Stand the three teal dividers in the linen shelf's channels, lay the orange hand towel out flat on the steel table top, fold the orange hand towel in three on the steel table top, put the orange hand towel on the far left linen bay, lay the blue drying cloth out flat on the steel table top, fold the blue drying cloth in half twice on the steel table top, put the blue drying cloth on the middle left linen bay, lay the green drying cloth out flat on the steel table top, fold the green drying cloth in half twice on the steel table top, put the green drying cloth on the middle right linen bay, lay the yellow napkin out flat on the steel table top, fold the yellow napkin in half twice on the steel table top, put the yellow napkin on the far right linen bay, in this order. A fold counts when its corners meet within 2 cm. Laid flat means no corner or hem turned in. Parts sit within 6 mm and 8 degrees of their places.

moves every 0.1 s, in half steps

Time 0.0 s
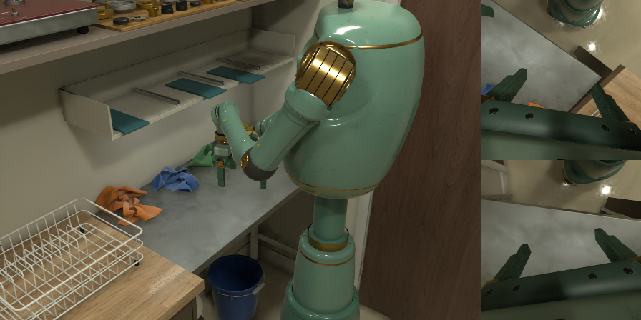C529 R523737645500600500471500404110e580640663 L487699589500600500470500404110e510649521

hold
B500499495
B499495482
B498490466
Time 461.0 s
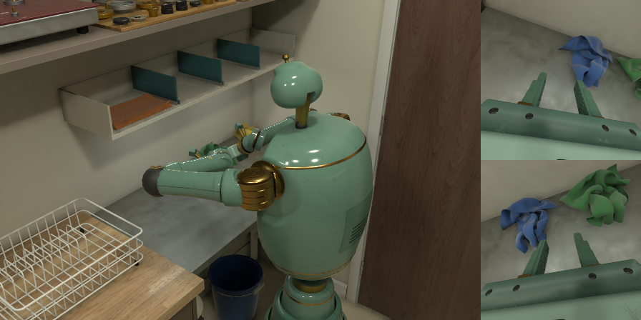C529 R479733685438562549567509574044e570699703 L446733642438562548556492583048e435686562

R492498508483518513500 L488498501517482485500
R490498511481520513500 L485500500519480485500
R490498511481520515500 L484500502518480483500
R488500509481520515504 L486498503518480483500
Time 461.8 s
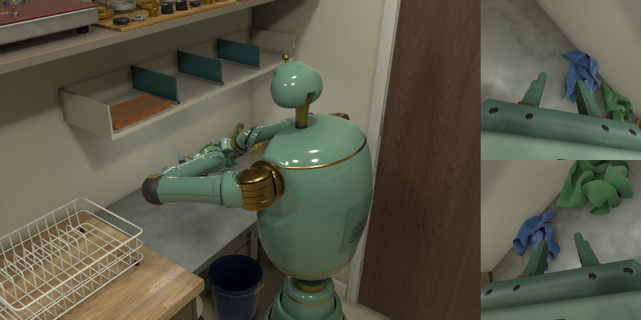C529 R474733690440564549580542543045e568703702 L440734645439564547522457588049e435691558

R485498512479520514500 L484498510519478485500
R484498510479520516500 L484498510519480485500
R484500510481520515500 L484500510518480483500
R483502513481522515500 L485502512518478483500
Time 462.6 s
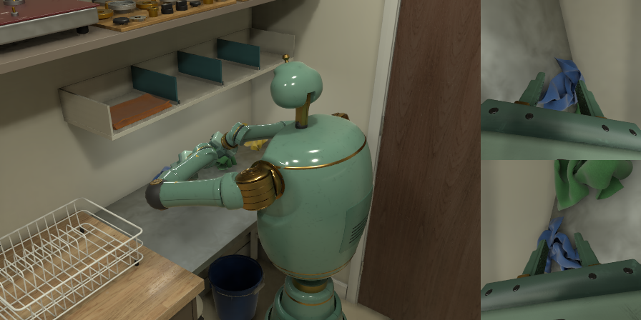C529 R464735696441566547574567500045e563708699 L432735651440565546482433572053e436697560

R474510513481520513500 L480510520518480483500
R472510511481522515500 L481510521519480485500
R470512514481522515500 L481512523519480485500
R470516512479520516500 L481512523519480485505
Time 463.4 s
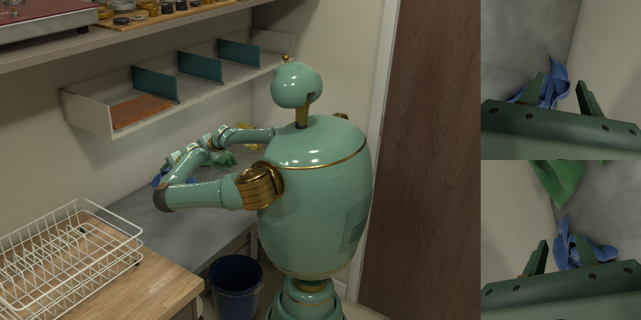C529 R450742702442568545555574460045e553713693 L423741662441567545448426543054e441703565

R469528516 L476528527504496493500
R469534516498502500500 L476530527499498496500
R469534516498500499500 L480534526498500499500
R473532515 L481532523
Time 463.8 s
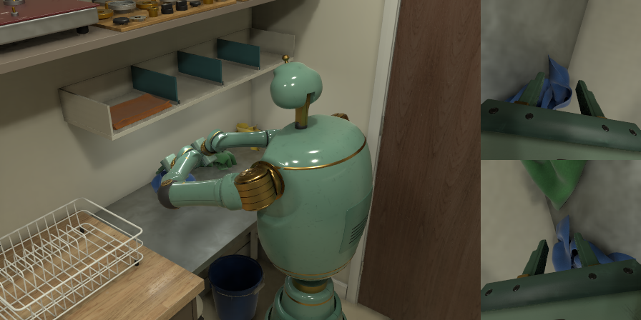C529 R443749705443569544554572457045e547713690 L418748668442569544445427542054e444704571

R480526511500498498500 L483526515
R485518508 L488520509500502498500
R492508502 L495510503
R498502500
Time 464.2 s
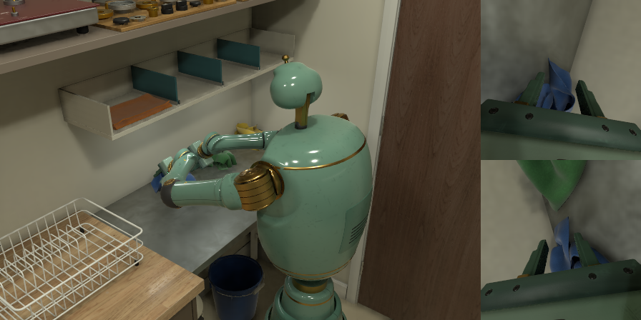C529 R440753707443569544555572457045e544714688 L415752669444570544445428543054e445705573

hold
hold
R500502500 L500502500
R500506500500500500503 L498506500498500499497
R498510500 L496510501498500499507
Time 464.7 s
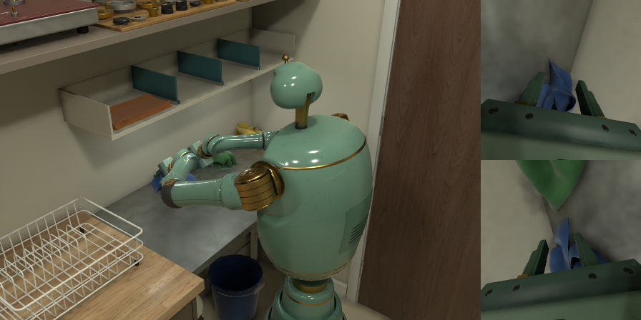C529 R440754707443569544555572458047e544714687 L415753669444570544445429543054e446705573

R499514502500500500495 L494512500498500499504
R497516505 L492516500497500497500
R497514505500500500496 L492514500497500495497
R495512505 L492512500
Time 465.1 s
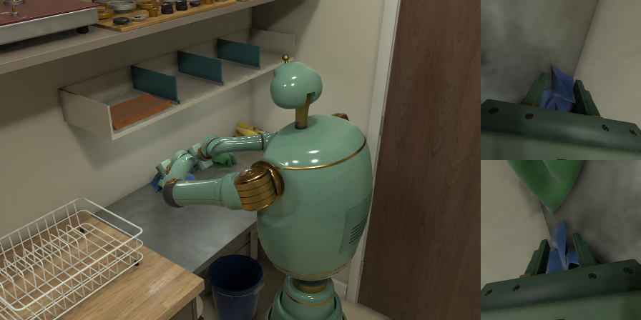C529 R439757708443570544555572457040e543715686 L413756670446572542443431545045e447705575

R495512505 L492510502497500497500
R493508506 L493508504497500497500
R493504506500500500497 L493504504499500496496
R490504509 L491506504499500496500
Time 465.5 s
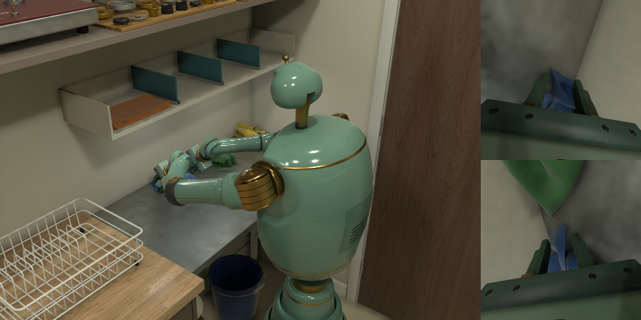C529 R438759709443570544555572457037e541714685 L412758670448575541441433546041e448705577

R488504511500500498500 L491506504498500499500
R486504512 L493506504498500499500
R485504512 L491506504
R486504510500500500500 L493502504500500498500
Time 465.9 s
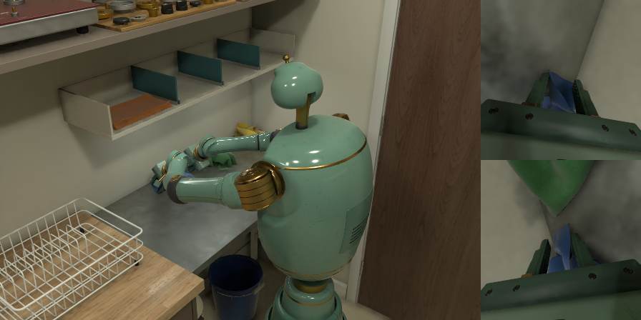C529 R436759711444571543556571457037e538713684 L410759671449576540440435547041e449704579

R489504507500500500503 L495502503500500498503
R491504506500500500503
R495506503500500500496 L499504502500500500496
hold
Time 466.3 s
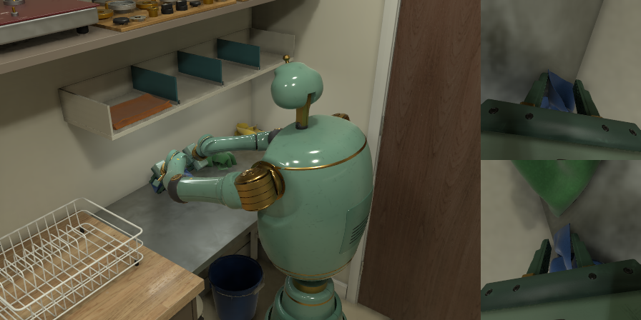C529 R435759712445571543557570457035e536712683 L409759671449576540440436547040e450704580

hold
L500502500500500500500
hold
hold
R500504500500502502494 L502504500500500500493
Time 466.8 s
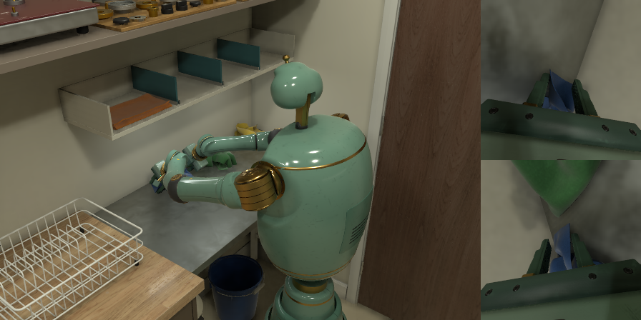C529 R434759712445571543557570457035e536712683 L409759672449576540440435547040e450704580

R502508500500502502488 L504506499500500500487
R502506500500500502500 L505508497
R503502497500500502493 L503504497500500500493
R505504497 L505506495
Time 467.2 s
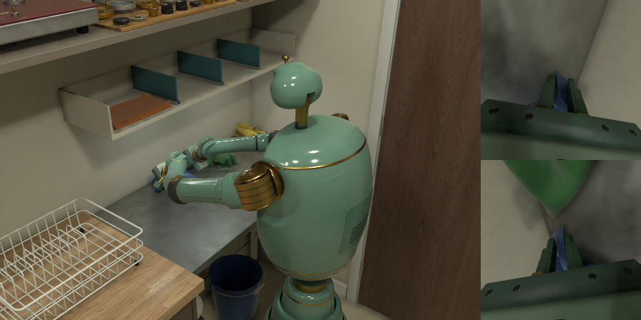C529 R435761712444571543556571456016e537713683 L410761671449577539440436547020e450705579

R505504497500500500494 L505504497500500500493
R505504497 L507506496
R503504495500500500497 L505502497500500500494
R503504495 L507504494
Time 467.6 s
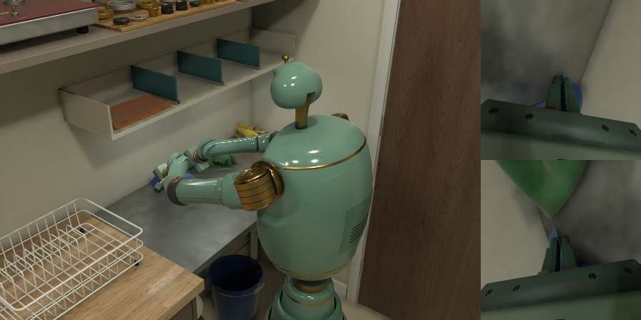C529 R436762711444571543556571456005e538714683 L411762670449576539440436547004e450706578

R503502497 L507502494500500500504
R503502497
hold
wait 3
R501502498500500498497 L502502500500500500497
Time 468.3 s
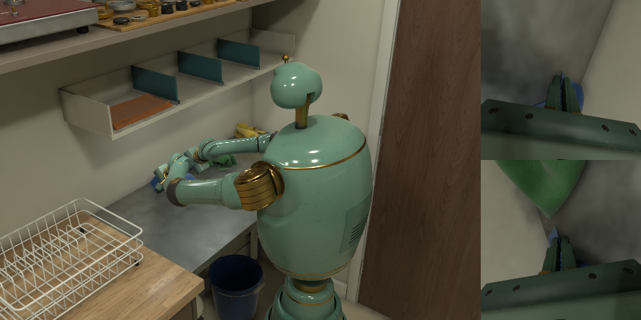C529 R436762711444570544556571457004e538714683 L412762670449576540440435547005e449706578

R503504497
R503502497500500500505
L501504498500500498504
hold
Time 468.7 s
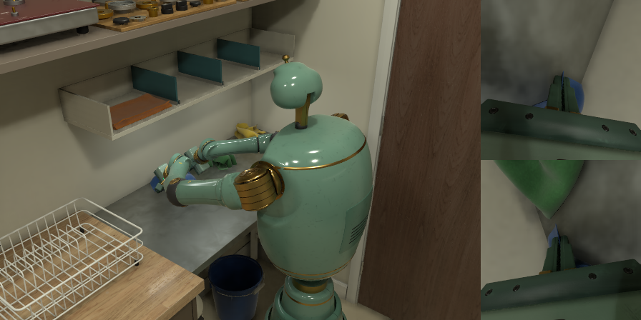C529 R436762711444570544555571457003e539714683 L412762670449576540440435547003e449706577

hold
R502502500498500499495 L500500500500500500495
hold
L501502498
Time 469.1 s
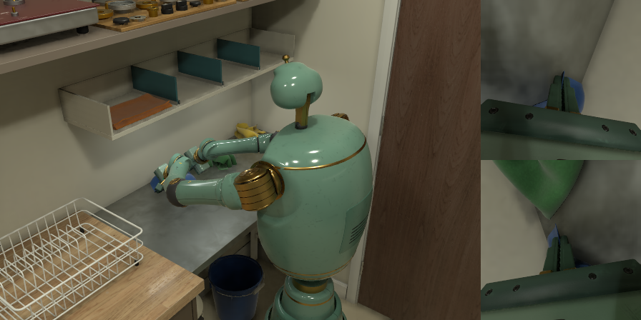C529 R436762711444571543556571456002e539714683 L412762670449576540440435547002e449706577

R502502500
R502502500500500500500
hold
hold
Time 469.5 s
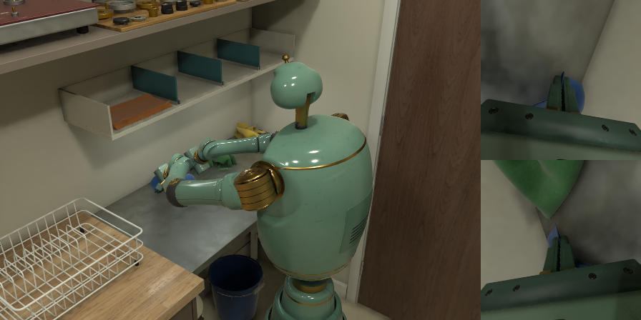C529 R436762711444570543556571457002e539714683 L412762670449576540440435547002e449706577

R503492495 L501492498
R504478493 L501478496500500500500
R506460490 L502462491500500502500
R509450485 L503450487503500503500
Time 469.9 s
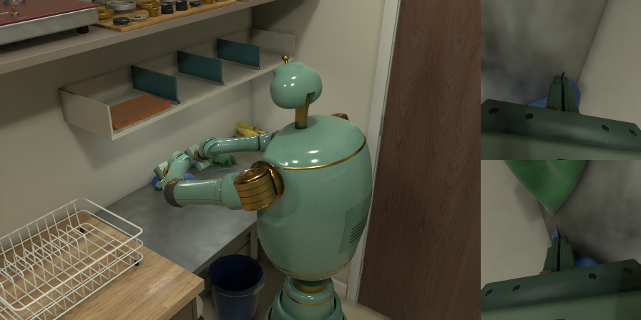C529 R437758709444571543556571456002e540714685 L412758669449576540440435547002e447705575

R511444479 L502442483503500505500e473478474
R512440476502500501500e513484517 L503438479503500505500e472476470
R514442474503500503500 L505442472506500507500e474482463
R518442473505500505500 L508444467508500508500
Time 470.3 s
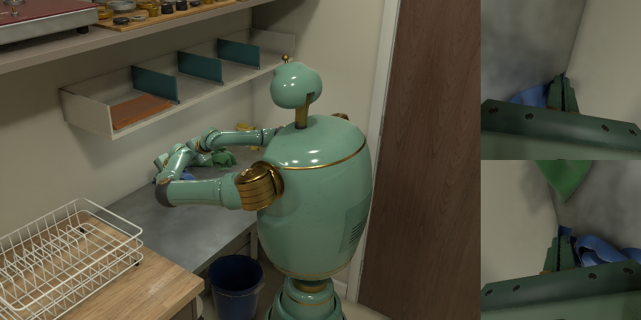C529 R440746705443569544555572457002e543711688 L413745664445572543443430544002e441701568

R521444468506500507500 L509446465506500509500
R522446465506500507500 L509444465506500509500
R520448466504500507500 L508444465506498509500
R520448466504500507500 L507442463507498511500
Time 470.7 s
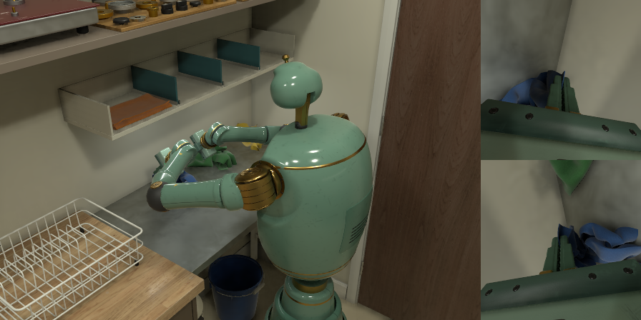C529 R444734698439564547551576460002e546711691 L415734656441566546448425540002e437699559

R518446466506500507500 L509442465509500510500
R516442467509500510500 L510442466509500512500
R517440469512500514500 L510440468510500514500
R519440468512502515500 L511438470512500515500e488484470
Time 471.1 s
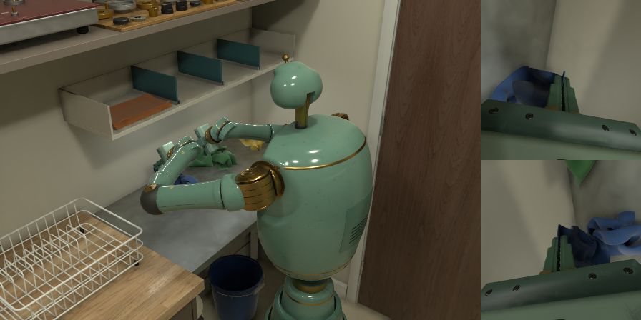C529 R448723691435558549546581464002e548710692 L417723650436558550454419536002e434696552

R517440469512502515500 L511440470512500515500e489484472
R515438471512500515500 L509442469512500515500e491488471
R514436474512500515500 L507440469512498515500e493490473
R512438476512500515500 L507438471512498515500e494488475
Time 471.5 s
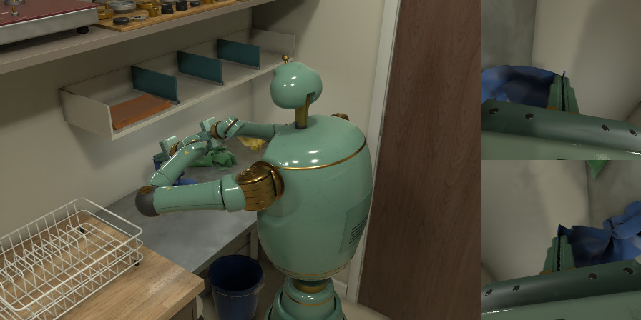C529 R451710685430546554536589472002e547710692 L419710643430546555464411528002e432693545

R512442476512500515500 L510442473512500515500
R511448477511500512500 L511450477510500514500
R508458483509500510500 L508460483509500510500
R508472490506500507500 L503472489506500507500
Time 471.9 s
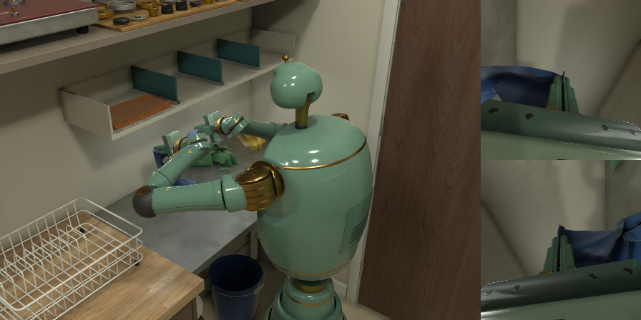C529 R454697680425533558526594480002e545709691 L421697637426533558474406520002e431691541

R505486495 L503484495503500505500
R501494498500502502500 L501494498
hold
hold
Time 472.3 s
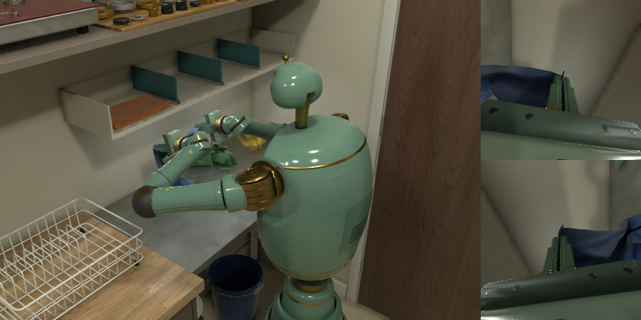C529 R455695679425531558524595481002e545710690 L422695637425531559476405519002e431691541

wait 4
R500496498 L502498500
R500484498e498506486 L502486500e507516504
R501466498502498501500e498512468 L502468500e520528507
R503452497502500501500e499510455 L501454498e527524508
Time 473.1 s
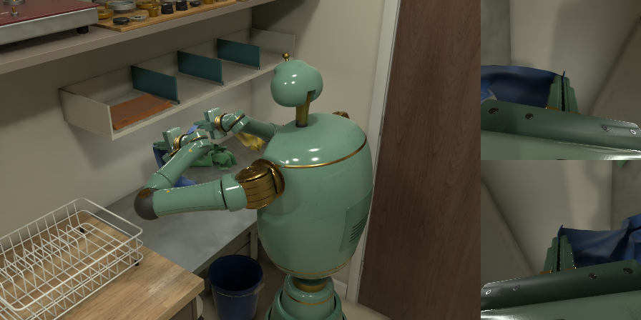C529 R454692679425531558525595481002e544711687 L421692637425531559476405519002e433694541

R503450497e496504452 L503448497e530516511
R502452500e496500452 L502452500e532514512
R500464502e500500452 L498464500e534514510
R499480502500500500500e503504454 L498480500e535522509
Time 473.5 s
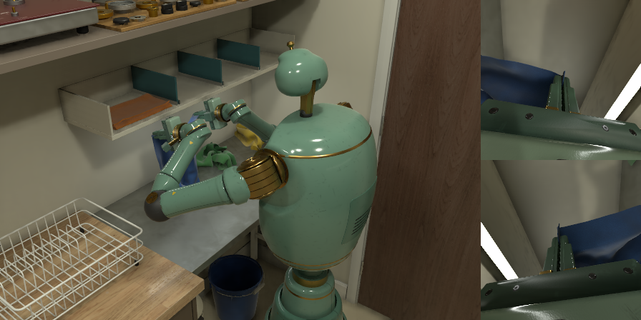C529 R455682679425531558524595481002e543711677 L422682637425531559476405519002e439697544

Re501514465 L500494500e527526510
Le512518507
R500500500
hold
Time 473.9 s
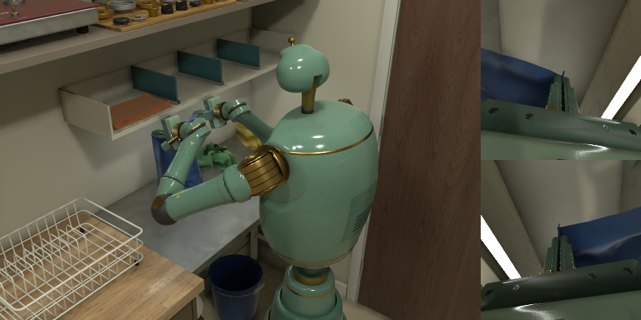C529 R454682679425531558525595481002e544713672 L421682637425531558476405519002e443701545

hold
hold
hold
hold
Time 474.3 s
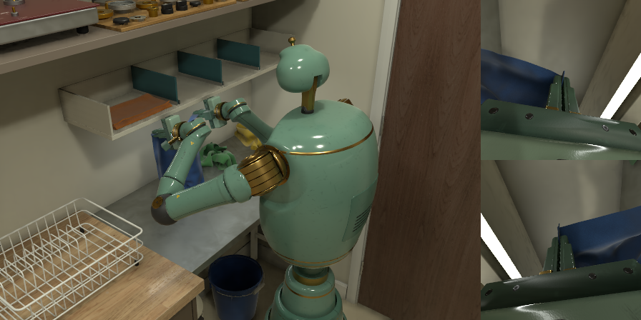C529 R454681679425531558525595481002e543713672 L421682637425531559476405519002e443701545

hold
hold
hold
hold
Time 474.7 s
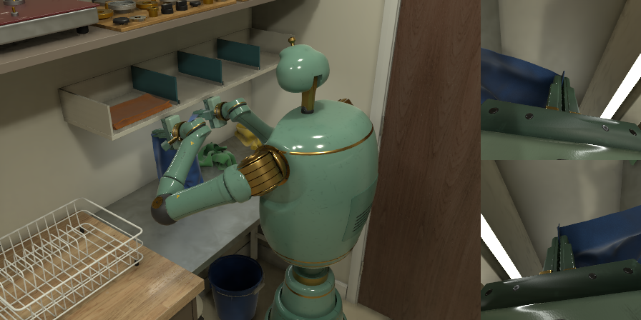C529 R454681679425531558525595481002e543713672 L421682637425531559476405519002e443701545

hold
hold
hold
hold
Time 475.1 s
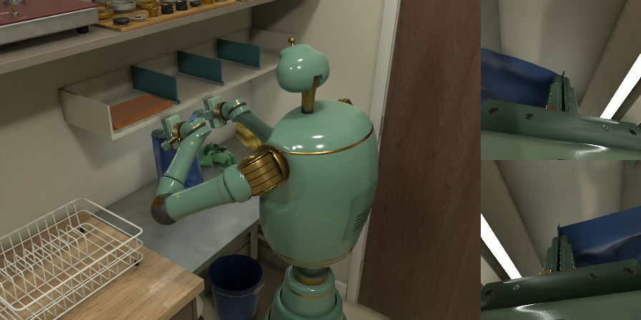C529 R454681679425531558525595481002e543713672 L421682637425531559476405519002e443701545

hold
hold
Re502490510
Re507468537
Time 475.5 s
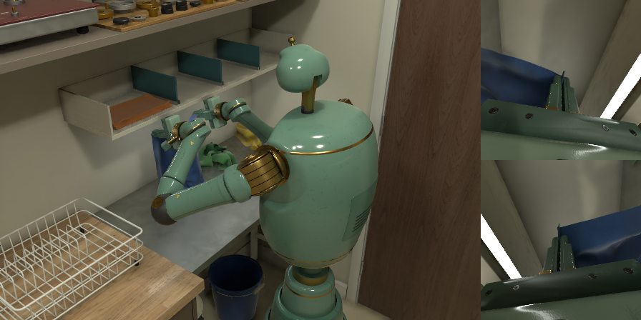C529 R454681679425531558525595481002e544712673 L421682637425531559476405519002e443700545

Re513446559
Re514434564
Re513426561
R501498498e511422553
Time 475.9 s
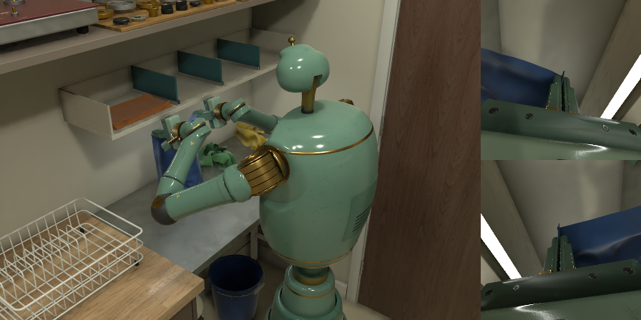C529 R454681679425530559524595482002e546699686 L421682637425531559476405519002e443701545

Re510418547
Re508416539
Re506412533
Re505410526
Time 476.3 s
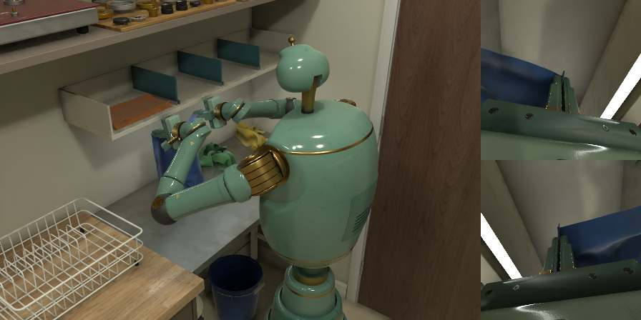C529 R454681679425530558524595482002e548681694 L421682637425531559476405519002e443701545

Re504410517
Re502410510
Re501408504
Re500412498
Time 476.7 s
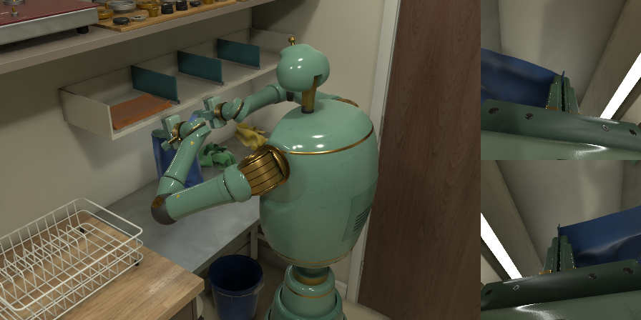C529 R454681679425530558524595482002e548661697 L421682637425531559476405519002e443700545

R511496493497500495500e501436496 L510496491497500497500
R523492486494500491500e505462497 L522492482494500491500
R537488476488500486500 L534486473490500486500
R549486467485500483500 L545484466485498481500
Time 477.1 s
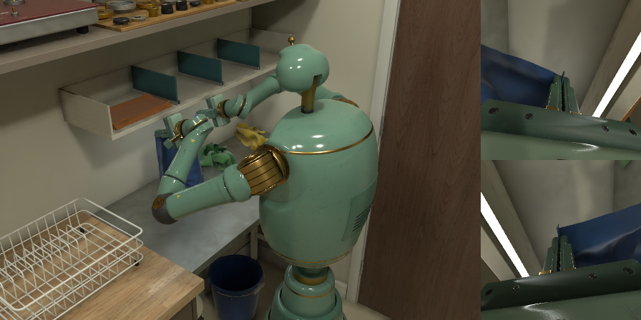C529 R459680676427538556530593477002e550650696 L426680633427538558470407523002e444701547

R551486464484500479500 L546486463482498480500
R549486465484500479500 L547488465482498480500e525510558
R549486465484502479500 L547486467484500479500e497474538
R547490465484502479500 L548484469485502481500e443400488
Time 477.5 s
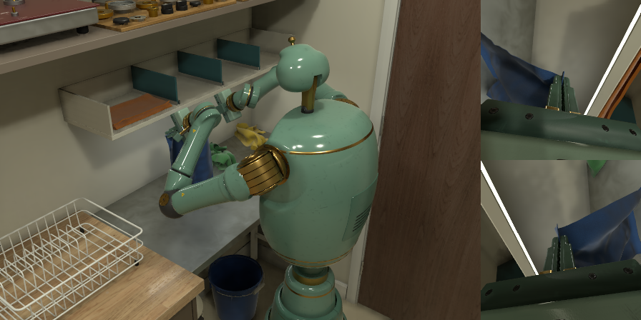C529 R469678670432552552541585468002e553643696 L435678627433553553458415532002e446701556

R545490466484500477500 L545488468482500480500e422350454
R547492465481500476500 L543494460479498474500e440342449
R551492464479500474500 L549494457478500471500e464360458
R551494464478500472500 L549496457478500471500e483384465
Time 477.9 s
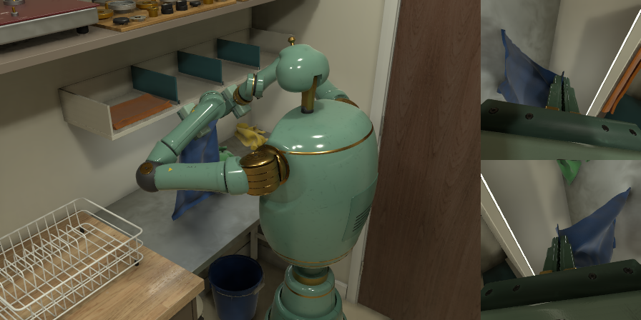C529 R480676662444571543556571456002e556635695 L446676619444570544445429544002e434670547

R549494465478500472500 L547496457476500471500e493402473
R545496466478500472500 L545498459476500471500e500418477
R545498466478500472500e514470490 L546500461478498471500e503432479
R547498465477500473500e516470490 L548498461478498471500e505440480
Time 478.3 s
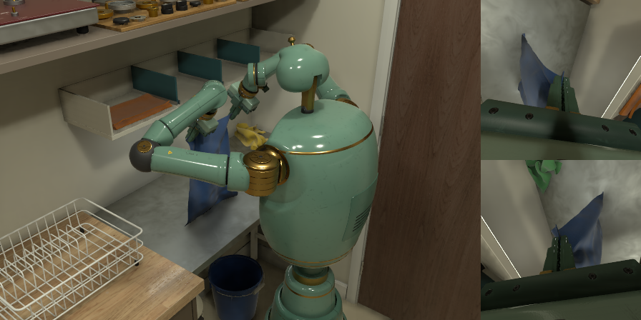C529 R490675655460586531568550447002e559628693 L456675610460586531432450553002e433652542

R550500462477500473500e509486496 L550498460478500471500e506450484
R554498461478498471500e511482495 L551498458478500471500e508452483
R559500458478500471500e513482495 L555500455478500471500e510456483
R566502452478500472500 L564504451478500471500e509466487
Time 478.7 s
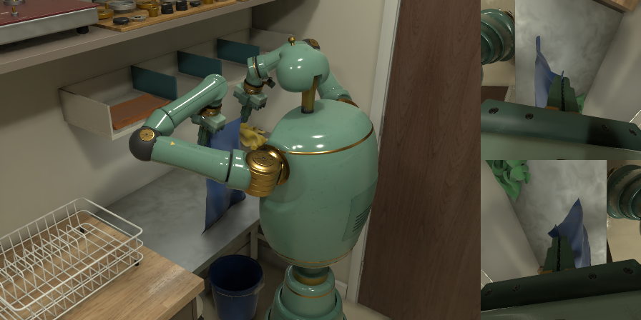C529 R502675646479597516576526441002e562624691 L467676601479596516424473560002e435642538

R569506447478500472500 L573508446478498471500e507478494
R570510449477500473500 L573510446476498471500e504486499
R564516453477500473500 L566510452477500473500e506476490
R549528465481498476500 L551524464481500476500e507480488
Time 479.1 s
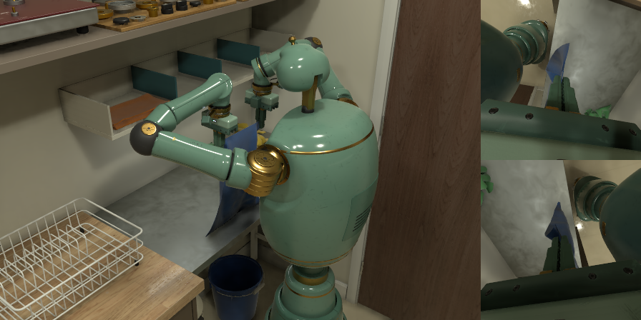C529 R517677636498600500579502438002e563623692 L482678591499600500421499562002e437637537

R531546478487498483500 L533542477487500483500
R515564488491500490500 L518562489493498489500
R508578492 L509578494
R505578495 L501576498500500498500
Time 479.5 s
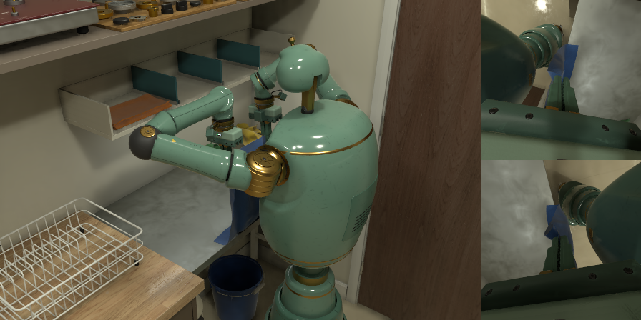C529 R521690632508600494578490439002e559631694 L487691588507600494421509561002e435643538

R501568498 L498568500
R498552500500500502500 L499552502
R497538503 L499538502
R499522502 L500522502502500501500
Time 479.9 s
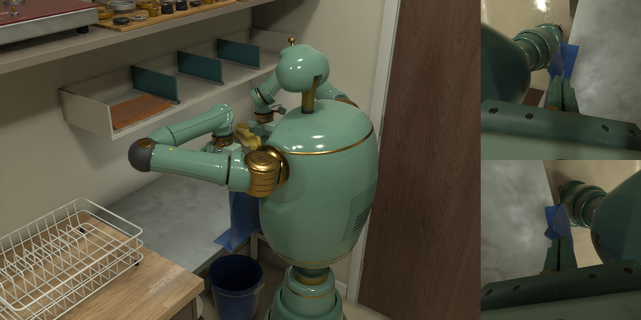C529 R521703632507600494578491439002e556639696 L487703588507600494422510561002e433652539

R500508500 L500506500
hold
hold
hold
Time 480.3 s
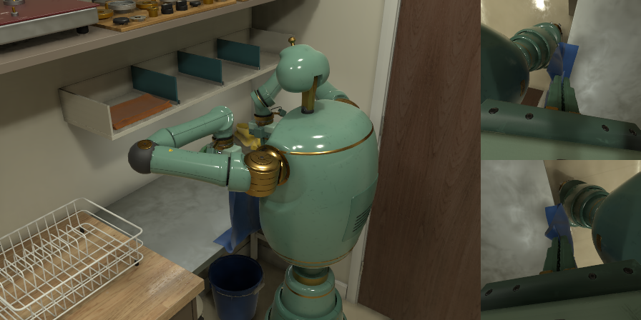C529 R521704632507600494578491439002e556640696 L487704588507600495422508562002e433653539

hold
hold
hold
hold
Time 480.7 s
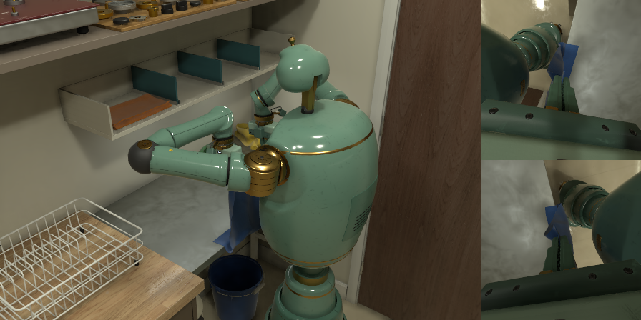C529 R521704632507600494579491439002e556640696 L487704588507600495422508561002e433653539

hold
hold
hold
hold
